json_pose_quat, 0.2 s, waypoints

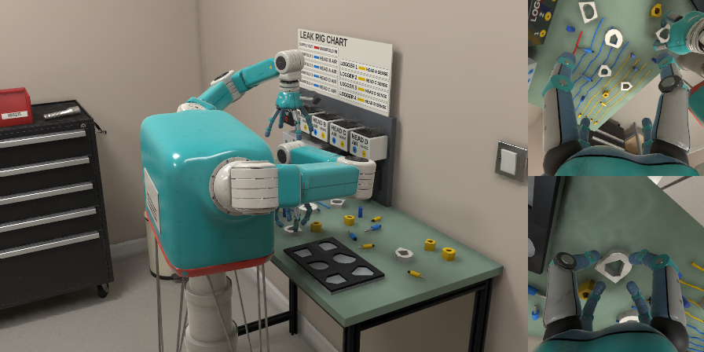R 293 119 35, 0 0 -100, 14 99 0, 55, tips 0 -37 122, 32 0 122, 0 32 122, -32 0 122. L 356 288 265, 0 0 -100, 0 -100 0, 126, tips 0 73 123, 73 0 123, 0 -73 123, -73 0 123. Base. Camera -304 -1295 752, 32 88 -35, 94 -35 -2
{"right": {"position": [0.293, 0.119, 0.035], "rotation": [0.001, 0.072, 0.997, 0.001], "gripper": 0.055, "thumb": [0.000, -0.037, 0.122], "index": [0.032, 0.000, 0.122], "middle": [0.000, 0.032, 0.122], "ring": [-0.032, 0.000, 0.122]}, "left": {"position": [0.356, 0.288, 0.265], "rotation": [0.000, 1.000, 0.000, -0.001], "gripper": 0.126, "thumb": [0.000, 0.073, 0.123], "index": [0.073, 0.000, 0.123], "middle": [0.000, -0.073, 0.123], "ring": [-0.073, 0.000, 0.123]}, "base": [0.000, 0.000, 0.000]}

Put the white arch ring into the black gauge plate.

{"right": {"position": [0.292, 0.120, 0.033], "rotation": [0.000, 0.072, 0.997, 0.002], "gripper": 0.063, "thumb": [0.000, -0.038, 0.123], "index": [0.038, 0.000, 0.123], "middle": [0.000, 0.038, 0.123], "ring": [-0.038, 0.000, 0.123]}}
